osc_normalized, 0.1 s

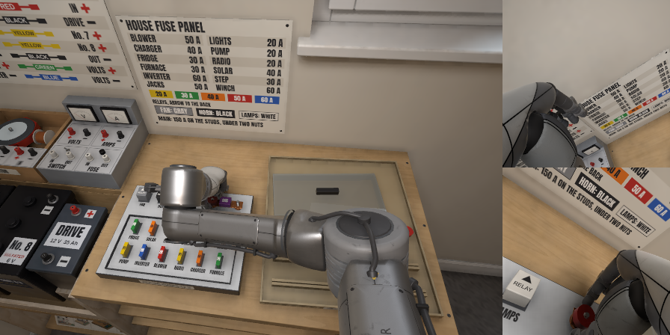R 703 -52 57, 0 -1 -100, 96 -28 0, 16, tips 15 28 134, 16 74 135, 7 47 77, -11 43 68. L 688 72 619, 0 0 -100, -100 0 0, 104, tips 9 10 133, 25 -112 135, 7 -113 135, -11 -113 131. Base. Camera 257 -187 711, 65 4 -76, 2 -100 -3

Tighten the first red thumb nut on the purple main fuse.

[0.001, -0.002, 0.004, -0.003, -0.003, 0.294, 0.68, 0.000, 0.000, 0.000, 0.000, 0.000, 0.000, -0.006, -0.001, 0.009, 0.000, 0.000, 0.000, 0.000, -0.005, 0.000, 0.000, 0.000, 0.000, -1.00, 0.000, 0.000, 0.000, 0.000, 0.000, 0.000, 0.000, 0.000, 0.000, 0.000, 0.000, 0.000, 0.000, 0.000, 0.000]
